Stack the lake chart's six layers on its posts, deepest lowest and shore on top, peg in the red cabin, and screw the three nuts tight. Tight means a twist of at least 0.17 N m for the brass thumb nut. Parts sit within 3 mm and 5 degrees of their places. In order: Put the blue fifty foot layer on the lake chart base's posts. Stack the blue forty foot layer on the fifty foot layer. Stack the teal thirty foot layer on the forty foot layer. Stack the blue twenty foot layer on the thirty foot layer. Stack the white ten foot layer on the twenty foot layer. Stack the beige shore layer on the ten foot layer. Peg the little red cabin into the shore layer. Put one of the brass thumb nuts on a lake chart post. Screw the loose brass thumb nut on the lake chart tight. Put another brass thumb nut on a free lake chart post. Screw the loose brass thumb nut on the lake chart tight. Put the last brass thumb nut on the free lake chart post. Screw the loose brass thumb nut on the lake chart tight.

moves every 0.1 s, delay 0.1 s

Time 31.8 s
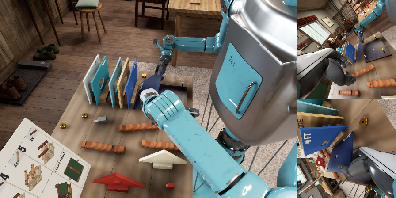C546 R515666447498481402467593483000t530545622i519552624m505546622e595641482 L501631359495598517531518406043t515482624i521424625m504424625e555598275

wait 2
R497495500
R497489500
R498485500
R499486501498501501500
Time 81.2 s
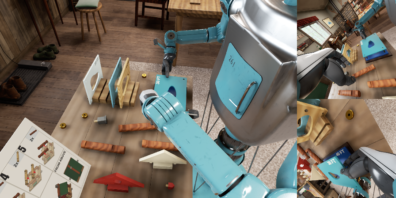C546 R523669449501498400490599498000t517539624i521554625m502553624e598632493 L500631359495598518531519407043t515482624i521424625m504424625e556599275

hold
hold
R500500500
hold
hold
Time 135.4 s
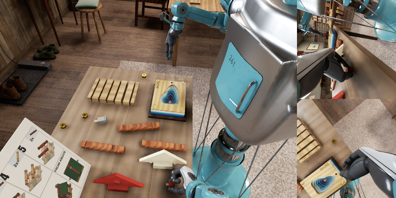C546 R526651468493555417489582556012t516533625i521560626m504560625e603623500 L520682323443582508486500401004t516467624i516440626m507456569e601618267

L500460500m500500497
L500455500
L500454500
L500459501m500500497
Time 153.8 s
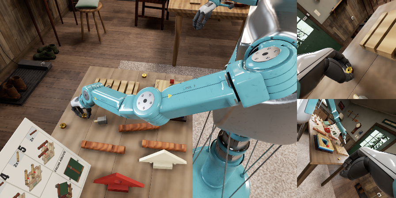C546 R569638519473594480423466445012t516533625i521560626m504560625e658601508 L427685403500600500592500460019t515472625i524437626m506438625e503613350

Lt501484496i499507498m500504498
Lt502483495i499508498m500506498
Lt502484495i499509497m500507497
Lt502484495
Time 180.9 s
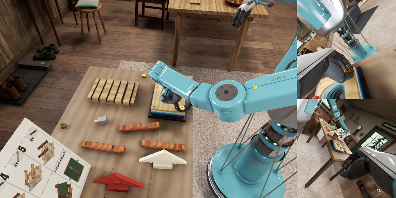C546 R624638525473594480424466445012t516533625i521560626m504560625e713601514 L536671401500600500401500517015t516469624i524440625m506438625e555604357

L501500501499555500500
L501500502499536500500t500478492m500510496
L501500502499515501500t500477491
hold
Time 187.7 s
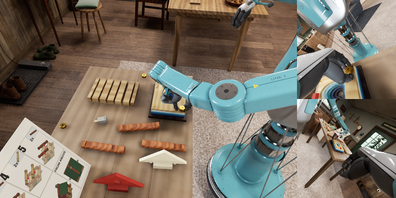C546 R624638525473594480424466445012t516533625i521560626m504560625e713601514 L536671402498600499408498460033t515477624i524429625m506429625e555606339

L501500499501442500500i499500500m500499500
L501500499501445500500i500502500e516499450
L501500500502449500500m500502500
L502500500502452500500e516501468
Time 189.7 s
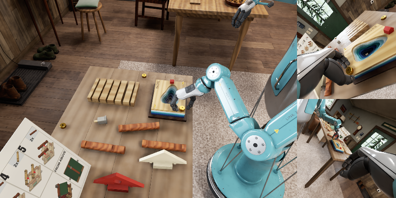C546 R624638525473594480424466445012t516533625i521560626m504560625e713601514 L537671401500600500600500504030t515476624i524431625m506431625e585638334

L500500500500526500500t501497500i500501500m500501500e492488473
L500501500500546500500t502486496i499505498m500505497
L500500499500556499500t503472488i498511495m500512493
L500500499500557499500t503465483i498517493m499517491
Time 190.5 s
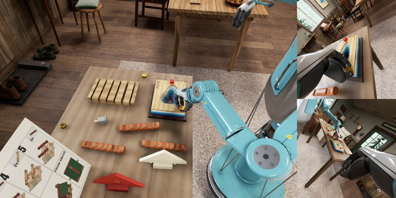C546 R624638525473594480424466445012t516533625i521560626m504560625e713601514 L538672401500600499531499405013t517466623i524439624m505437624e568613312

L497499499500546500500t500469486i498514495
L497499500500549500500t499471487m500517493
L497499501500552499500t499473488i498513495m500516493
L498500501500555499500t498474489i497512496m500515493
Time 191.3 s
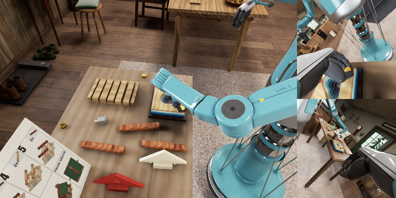C546 R624638525473594480424466445012t516533625i521560626m504560625e713601514 L537672401500600500405500468014t517467623i524439624m505437625e555607347

L500499503499558500500i498510497
L501500503499558500500m501513494
L501499503499553500500e501490528
L502499503499532500500
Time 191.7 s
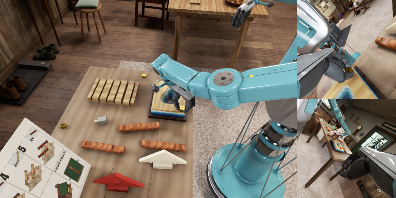C546 R624638525473594480424466445012t516533625i521560626m504560625e713601514 L536671401500600500413500549014t517468624i524440625m506438625e555603364

L502499502500512500500
hold
Lt498477491i499508497m499513495
L501499502499499500500t499484494i499505498m499509496
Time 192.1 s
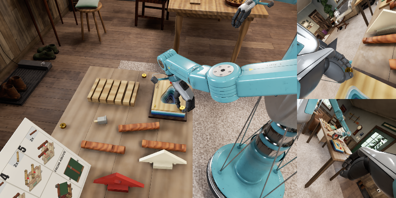C546 R624638525473594480424466445012t516533625i521560626m504560625e713601514 L536671401500600500424500565014t515468624i523440624m507437625e555602364

L502499502500497500500t500495499i500501500m500503499
L502499503500490500500t501501500i500499500m500500499
L502499502500470500500t501502500i500499500m500499500
L501500502500452500500t500502500i500498500m500499500e498504478
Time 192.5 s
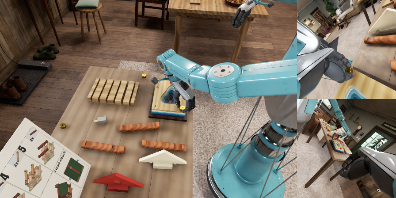C546 R624638525473594480424466445012t516533625i521560626m504560625e713601514 L537671401500600500412500547019t515470624i524438625m507435625e555603363

L500500501500444500500t500502500i499498500m500498500
L500500500501443500500t500506500i499494500m500494500
L500500500501443500500t500508500i499490500m500491500
L499500499500442500500i500491500m499494500e507507442
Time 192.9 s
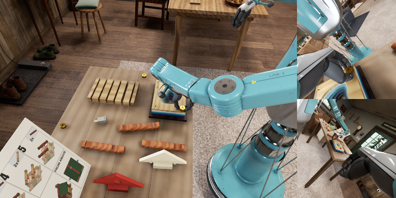C546 R624638525473594480424466445012t516533625i521560626m504560625e713601514 L537671402499600499403499475026t515474624i523434625m507431625e555607344

L500500499500442500500i500495500
L501500499501444500500
L501500499501447500500
L500500499501451500500
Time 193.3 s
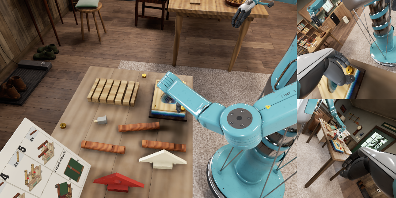C546 R624638525473594480424466445012t516533625i521560626m504560625e713601514 L537671402500600499455499411037t515479624i523427625m506427625e560608321

L501500500501453501500
L502501500501454500500e520514479
L502501501501454500500e530534490
L501501501500450501500e537549503
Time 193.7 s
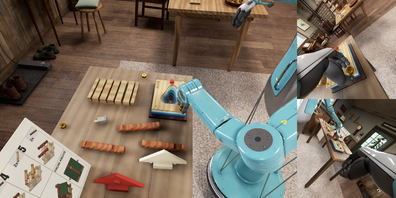C546 R624638525473594480424466445012t516533625i521560626m504560625e713601514 L537671402501600499523499403037t515479624i523427625m506427625e569614312

L500500500499446501500e535548514
L499501499499443501500
L499500499500442501500
L500500500500441501500
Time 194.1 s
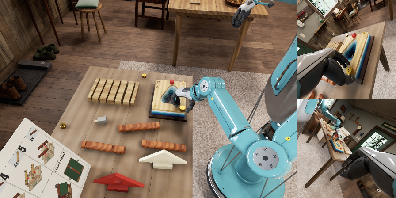C546 R624638525473594480424466445012t516533625i521560626m504560625e713601514 L537671402501600500591499458037t515479624i523427625m506427625e582632322

L500500500499447501500
L501501500498468500500
L501501500498489500500
hold
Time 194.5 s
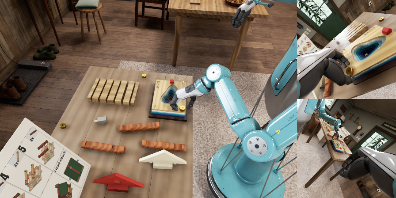C546 R624638525473594480424466445012t516533625i521560626m504560625e713601514 L537671402500600500600500507037t515479624i523427625m506427625e586639336

L501500500499500500500
hold
Lt500497500i500502500m500503500
L500501500500502500500t500492500i500508500m500509500
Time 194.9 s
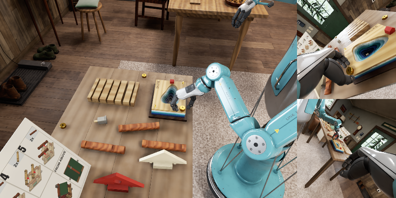C546 R624638525473594480424466445012t516533625i521560626m504560625e713601514 L537671402500600500600500508037t515479624i523427625m506427625e586639336

L499502500500504500500t500489500i500511500m500512500
L500501500500505500500t500490500i500511500m500511500
L500500500500510500500t501497499i500501499m500501499
L499500499500529500500t502486495i499503498m500504497e490487470
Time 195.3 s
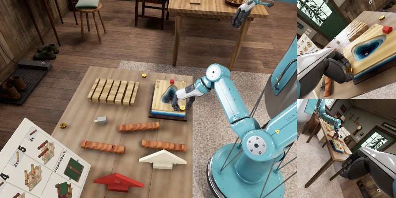C546 R624638525473594480424466445012t516533625i521560626m504560625e713601514 L537671402500600500600500501019t515471625i524437625m506438626e586639333

L499501499500547499500t503472488i498510495m500510493
L500500499500556499500t503466485i498515495m499514493
L499499500501557500500
L499499500501555500500t501467485i498516495m499516493
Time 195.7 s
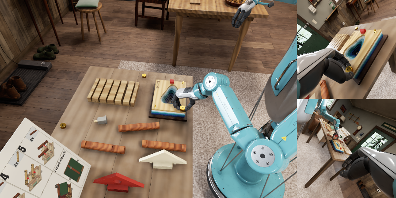C546 R624638525473594480424466445012t516533625i521560626m504560625e713601514 L538672401500600499578499437015t517468623i523438624m506438624e578627316

L499499500501553499500m500516493e470459486
L498500500501550499500i498516494m500517493e465456497
L498500500500547499500e470466508
L498500499500546500500t502468485i497514494m500516493
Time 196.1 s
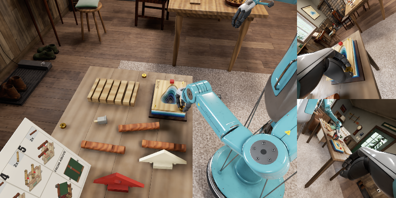C546 R624638525473594480424466445012t516533625i521560626m504560625e713601514 L538672401500600499512499401014t516468623i524439624m505438624e565611314

L497500500500549500500t501470486i497513495m501515493
L498500500500553500500t501471487
L498500500500555499500t501472488
L499500501499557499500m500515493
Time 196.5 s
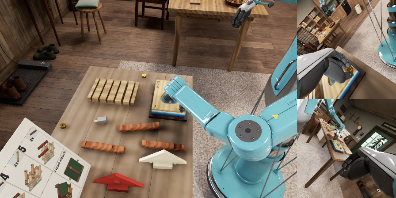C546 R624638525473594480424466445012t516533625i521560626m504560625e713601514 L537671401500600500441500419014t516467623i524438624m506437624e559610330

L499500501499558500500t500473488
L499500501499558500500i498513495
L500500500499558500500e495486555
L500500500499558501500
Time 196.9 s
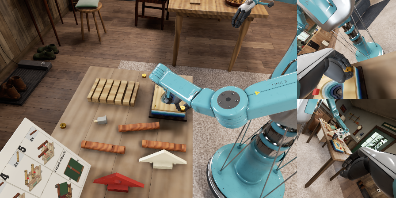C546 R624638525473594480424466445012t516533625i521560626m504560625e713601514 L537672401500600500400501491014t515467623i524439624m506437625e555606354

L500500500499558501500
L500500500499551500500e501490527
L500500500499529500500
L500500500499510500500
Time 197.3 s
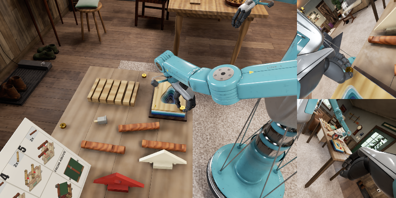C546 R624638525473594480424466445012t516533625i521560626m504560625e713601514 L537672402500600500423500564014t514467623i525439624m506437625e555602365

hold
hold
L501500499500497501500t501482494i498508498m500510496
L501499499500490501500t500496499i499502499m500503499
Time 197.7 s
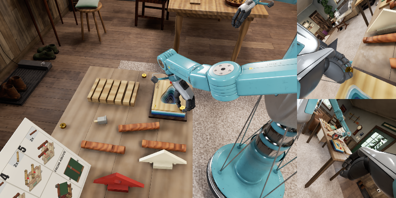C546 R624638525473594480424466445012t516533625i521560626m504560625e713601514 L537672402500600499424501565014t514467623i525439624m506437625e555602365

L501500499501472501500t500501500i500499500m500499500
L500500499501453501500t501501500i500498500m500498500
L500500500501444500500t501501500i500497500m500498500e497507463
L500500500501443500500t501501500i500497500m500497500
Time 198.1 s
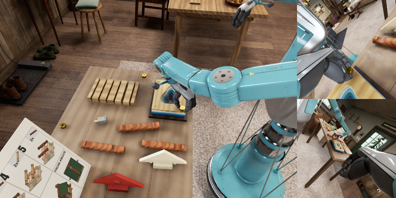C546 R624638525473594480424466445012t516533625i521560626m504560625e713601514 L537671401499600500402499520019t513470624i525437624m506435625e554605355

L500500500501443500500t501507500i500492500m500493500
L500500499501442500500t501510500i500490501m500492500
L500500499501442500500t501508500i499493501m501495500e512505442
L500499500502443500500t501504501
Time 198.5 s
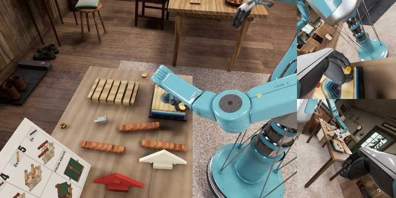C546 R624638525473594480424466445012t516533625i521560626m504560625e713601514 L537672401499600499421498439034t514477624i525428625m506428625e557608332

L500500500502446500500
L500500500502450500500
L501500500502453500500
L502500501501454500500e520513478
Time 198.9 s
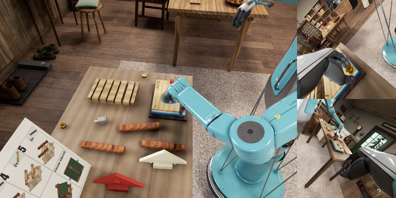C546 R624638525473594480424466445012t516533625i521560626m504560625e713601514 L537672401499600499488499401037t515480625i524427625m507427625e564608314

L502499502501454500500e529533489
L501500501501450501500e534543500
L500500500500446501500
L499500500500443501500
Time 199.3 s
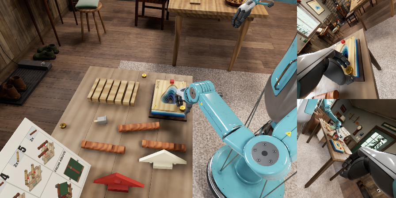C546 R624638525473594480424466445012t516533625i521560626m504560625e713601514 L538672401500600499556499417037t515479625i524427625m507427625e576623314

L499500501500442501500
L500500501500442501500
L500500500500446501500
L501500500499466501500
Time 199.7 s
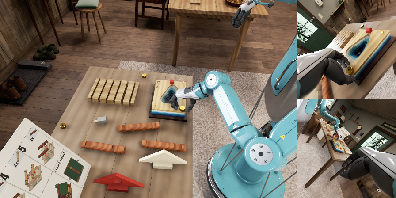C546 R624638525473594480424466445012t516533625i521560626m504560625e713601514 L537671401500600501599500488037t515479625i524427625m507427625e584637331

L501500501499487501500
hold
hold
L501500501499502499500t500496499i500502500m500502500
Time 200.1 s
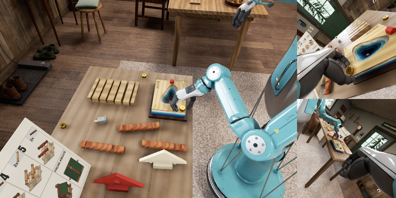C546 R624638525473594480424466445012t516533625i521560626m504560625e713601514 L537671401499600501600501508037t515479625i524427625m507427625e585639335

L501500501498504499500t500490499i500508500m500507500
L500500500499505499500t500487500i500511500m500511500
L500500500500509499500i500511500m500511500
L500500500500527499500t501494498i500503499m500503499
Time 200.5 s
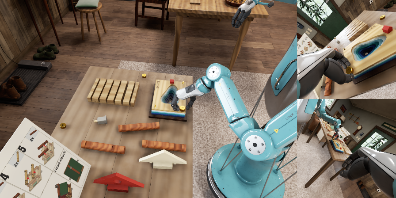C546 R624638525473594480424466445012t516533625i521560626m504560625e713601514 L537671402500600499600500502021t515471625i524435625m507435625e584638333

L500501500500546499500t502481493i499506497m499505497e487477456
L500501499500555499500t503468485i498512494m499511493
L500500500501557499500t503468485i498514494m499513493
L499500500501556499500i497516494
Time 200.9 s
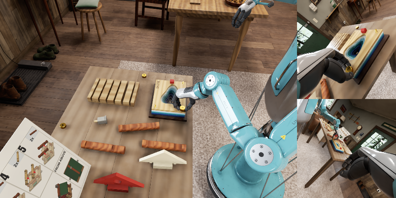C546 R624638525473594480424466445012t516533625i521560626m504560625e713601514 L538672401501600498580498439016t516467623i524436624m506437624e577626316

L500500501502554499500t503467485i497519494m500515494e473462485
L500499501502550499500e468459496
L500499501501546499500e471466507
L500500500500545499500t504468485i497517494
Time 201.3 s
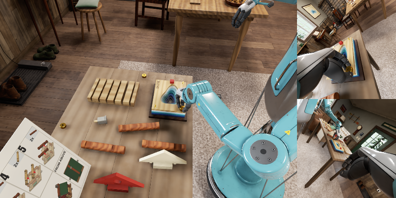C546 R624638525473594480424466445012t516533625i521560626m504560625e713601514 L537672401500600499514499401015t515468623i524437625m507438624e565610314

L500500500500548499500t504469486i497516494m499514494
L500501500500551499500t503471487i497515494m499513494
L501501500500554499500t503473488
L501501500500557500500t503473489m499512495
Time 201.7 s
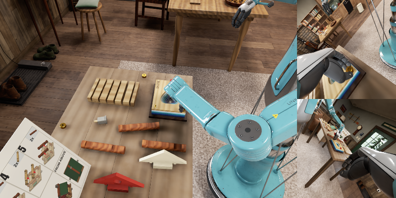C546 R624638525473594480424466445012t516533625i521560626m504560625e713601514 L537672401501600499445500417015t515467623i524437625m507437624e559610329

L501501500500558500500t504474489i497514495
L501500500499558500500e490488558
L501500500499558500500
L500501499499557501500t504474489i498513495m499513494
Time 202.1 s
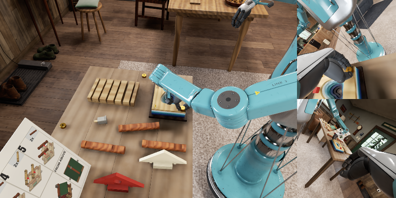C546 R624638525473594480424466445012t516533625i521560626m504560625e713601514 L537672402501600500401501488010t514465623i523440624m507439624e555606354

L500501499499557501500
L500500499499554500500e502489528
L499500499499534500500
L499500498500512501500t505475490i499513496m499512495
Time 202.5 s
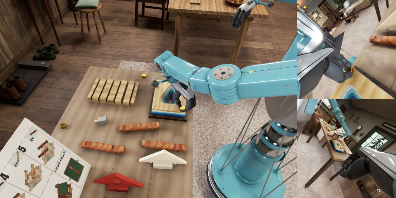C546 R624638525473594480424466445012t516533625i521560626m504560625e713601514 L537672402501600499422501562012t514466623i523439624m506439624e556602366

Lt505476491
Lm499511495
Lt503481494i498510497m500508497
L498501498500497501500t501493498i499503499m500502499
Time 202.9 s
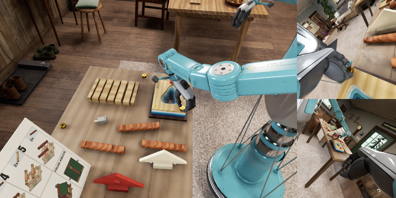C546 R624638525473594480424466445012t516533625i521560626m504560625e713601514 L538671402501600499425501566013t514468624i524438625m505440624e555602365

L498501497500491501500t500499500i499500500m500499500
L498502497501473501500t501500500i500499500m500498500
L498502498501455501500t501500499i500499499
L499502498500446500500t502500499i500498499m500498499e497506467
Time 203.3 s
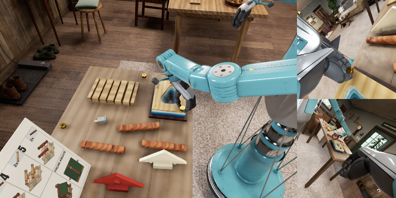C546 R624638525473594480424466445012t516533625i521560626m504560625e713601514 L537671401500600500410500543019t512471624i523437625m505437625e555604360

L499501499501445500500t502505499i500494500m500495499
L499500500501445501500t502510500i500491501m501491500
L500500500501444500500t501509501m501492501
L500500500501444500500t501505501e510507444
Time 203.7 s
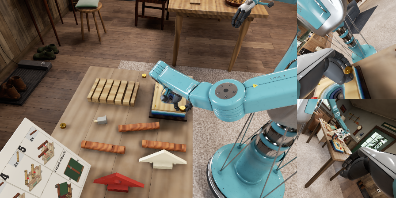C546 R624638525473594480424466445012t516533625i521560626m504560625e713601514 L537672401499600499410499456034t515478624i523429625m506429624e555607340

L499500500501445500500
L499500500501445500500
L499500500502448500500
L499500500502466500500
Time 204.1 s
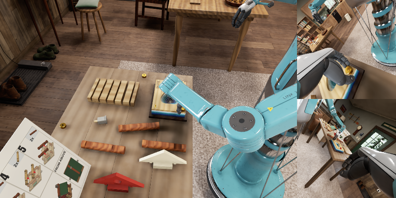C546 R624638525473594480424466445012t516533625i521560626m504560625e713601514 L537672401500600499467499406037t515479624i524427625m507426625e561608320

Lm500501500
L499500501501497500500
hold
Lt500497500i500503500m500502500
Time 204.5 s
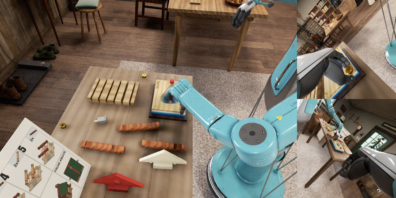C546 R624638525473594480424466445012t516533625i521560626m504560625e713601514 L537672401500600500478500403037t515479624i523427625m507427625e562608317

L499500501500501500500t500491500i500509500m500508500
L499500501500503500500t500488500i500512500m500512500
L500500501500505500500t500489500i500512500m500512500e497497503
L500500500500508500500t501497499i500503499m500502499
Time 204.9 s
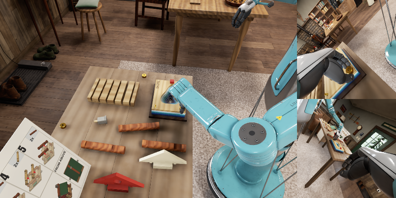C546 R624638525473594480424466445012t516533625i521560626m504560625e713601514 L537672401500600500475500403020t515471624i524436626m507435625e561608318

L500500500500524501500t502485495i499508497m499507497
L500501500500542500500t503470487i497516494m499514493
L499500501500552500500t504464483i497520493m499519492
L499500501500554500500t502468485i497517493m499517492
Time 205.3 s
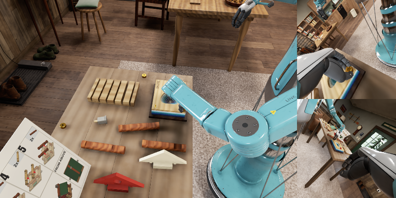C546 R624638525473594480424466445012t516533625i521560626m504560625e713601514 L537672401500600500435500424012t517466623i523440625m506438625e557608331

L500500501499553500500t503465483i497519492m499519491
L500500501499553501500t502466484i497518493m499518491e492489553
L500500501499553501500t501468485i497517493m501516492
L500500501499553501500t499470487i497516494m502514494
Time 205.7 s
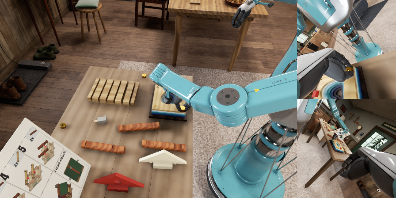C546 R624638525473594480424466445012t516533625i521560626m504560625e713601514 L537672401500600501400500493011t519466624i525440625m503439625e554605353

L500500501499554501500t496474489i496514495m503513494
L500500500499550501500t495475489i497514495m502512494
L500500500499531501500t493477490i497513495m501512494
L500500500499512501500t493478491i497512495m500512494
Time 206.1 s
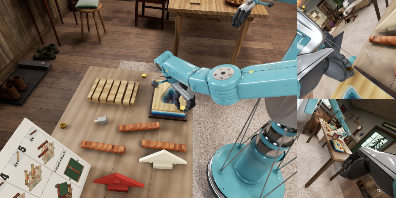C546 R624638525473594480424466445012t516533625i521560626m504560625e713601514 L537671402500600501421500561013t521466624i525439626m506438626e555603364

Lt492479492i497512496m500511495
Li497511496
L500500500500499500500t495484494i498508497m501508496
L500500499500494500500t498494498i499503499m501503499
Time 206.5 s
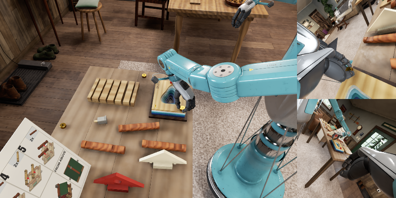C546 R624638525473594480424466445012t516533625i521560626m504560625e713601514 L537672402500600500423500564013t520467624i525440625m505438625e555603365

L500500499500488500500t501500500i500499500m500499500
L500500499500484501500t501501500i500499500m500499500e497498494
L500500500500483501500t501501500i500498500m500498500
L500500500500478500500t500502500i500498500m500498500
